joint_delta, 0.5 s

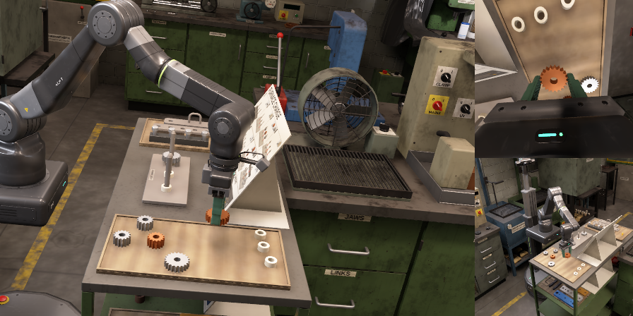R joints 24 50 55 0 74 -15, 617 -316 98, 1 0 -100, -15 -99 0, 54. Torso joints 480. Base. Camera 540 -1416 737, 9 91 -41, 99 -3 13

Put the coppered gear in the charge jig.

R419381649499475549492 B500500500
